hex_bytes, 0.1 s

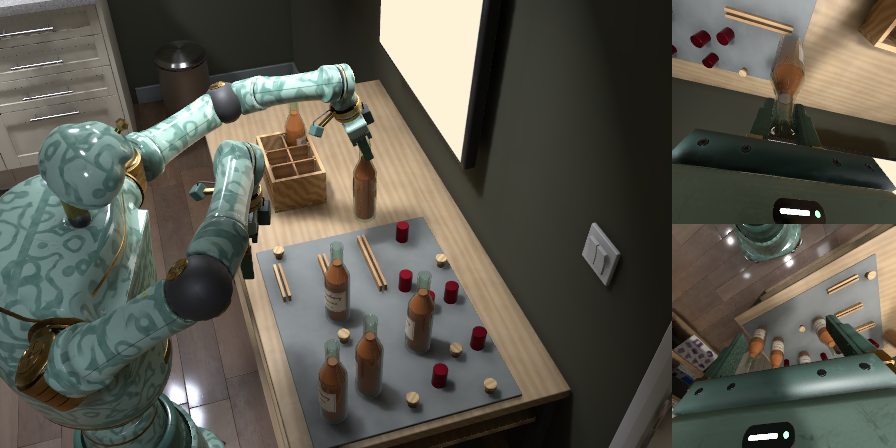R -175 980 949, 0 100 0, -2 0 100, 110. L 56 1037 1321, 33 94 9, -29 0 96, 28. Base. Camera 2161, -1 69 72, 100 1 0

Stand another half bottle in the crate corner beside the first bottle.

8008008008008008000008788FF785800800800D60800800800
